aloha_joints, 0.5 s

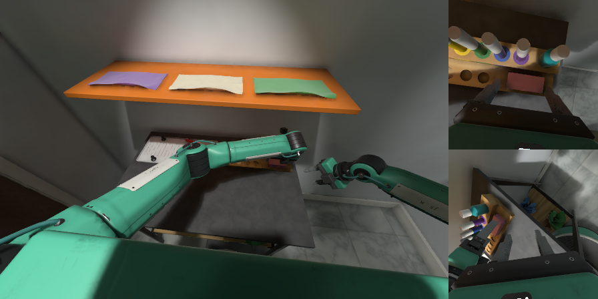R joints 42 76 -63 118 -106 48 85, 513 -343 94, 35 35 -87, -62 -61 -50, 50. L joints 64 -14 -82 62 -138 84 73, 611 -219 68, 34 -1 -94, -3 -100 0, 97. Torso joints 661. Base. Head 6 49. Camera 133 3 669, 65 7 -75, 10 -100 0
[1.117, -0.237, -1.427, 1.083, -2.409, 1.465, 1.274, 0.88, 0.733, 1.330, -1.094, 2.055, -1.852, 0.837, 1.483, 0.46, 0.661, 0.000, 0.000, 0.000, 0.100, 0.849]

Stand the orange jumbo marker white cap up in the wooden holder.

[1.132, 0.025, -1.410, 1.386, -2.261, 1.489, 1.007, 0.74, 0.732, 1.330, -1.094, 2.054, -1.852, 0.836, 1.483, 0.46, 0.661, 0.000, 0.000, 0.000, 0.099, 0.849]
